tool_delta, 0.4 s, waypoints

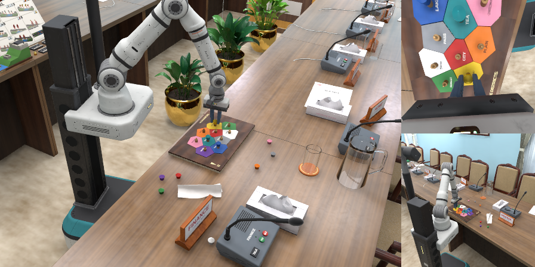R 101 1055 1538, 1 100 0, -95 1 31, 20. Base. Camera 1105, 2 59 81, 100 -3 0

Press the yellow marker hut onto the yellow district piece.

R499500498500500500480 B500500500
